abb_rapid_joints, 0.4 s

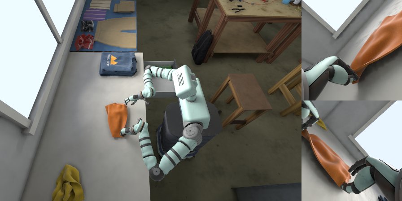R joints 66 53 -51 137 51 -114 112, 521 -105 873, 42 4 -91, 90 10 42, 33, tips 13 17 105, 18 62 106, 3 62 105. L joints 79 60 -64 124 62 -100 115, 560 133 835, 21 0 -98, -98 -1 -21, 0, tips 10 -38 103, 17 -34 102, 2 -41 107. Torso joints 132. Base. Camera 456 526 1932, -9 -53 -85, -100 7 6
T_ROB_R: MoveAbsJ [65.7,52.6,-51.1,137.3,50.7,-113.7,112.1], vmax, fine, tool0;
T_ROB_R: g_MoveTo 32.7;
T_ROB_R: Set_thumb [12.9,16.5,104.6];
T_ROB_R: Set_index [17.9,61.7,105.6];
T_ROB_R: Set_middle [3.2,61.9,105.5];
T_ROB_L: MoveAbsJ [78.6,59.7,-63.9,124.2,62.4,-100.3,114.9], vmax, fine, tool0;
T_ROB_L: g_MoveTo 0.0;
T_ROB_L: Set_thumb [10.2,-38.3,103.4];
T_ROB_L: Set_index [17.2,-34.4,102.4];
T_ROB_L: Set_middle [2.3,-41.3,106.7];
Set_torso [131.5];
Set_base [0.0,0.0,0.0];

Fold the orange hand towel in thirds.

T_ROB_R: MoveAbsJ [59.9,46.3,-58.5,138.0,30.3,-120.5,118.4], vmax, fine, tool0;
T_ROB_R: g_MoveTo 33.0;
T_ROB_R: Set_thumb [12.8,16.7,104.6];
T_ROB_R: Set_index [18.1,62.3,105.6];
T_ROB_L: MoveAbsJ [78.6,59.7,-63.9,124.2,62.3,-100.3,114.9], vmax, fine, tool0;
T_ROB_L: g_MoveTo 0.4;
T_ROB_L: Set_thumb [17.6,-70.0,83.7];
T_ROB_L: Set_index [13.5,-16.4,90.2];
T_ROB_L: Set_middle [5.2,-25.8,97.3];
